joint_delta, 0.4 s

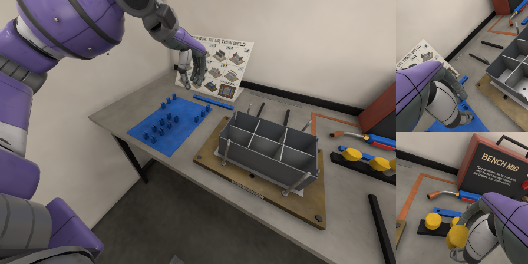R joints 93 62 -52 100 55 -74 57, 601 -318 131, 7 18 -98, 94 -35 1, 35, tips 15 20 124, 24 71 125, 7 70 125, -10 42 56. L joints 126 72 -69 119 84 -79 31, 489 250 251, 1 0 -100, -96 29 -1, 21, tips 15 -28 124, 21 -65 125, 3 -65 125, -12 -65 121. Torso joints 373. Base. Camera 173 42 431, 60 36 -71, 52 -85 0

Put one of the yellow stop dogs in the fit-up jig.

R483472493631502474527486t503525493i498487497m500487496r500500500 L500501500501500501500501t500500500r500500500
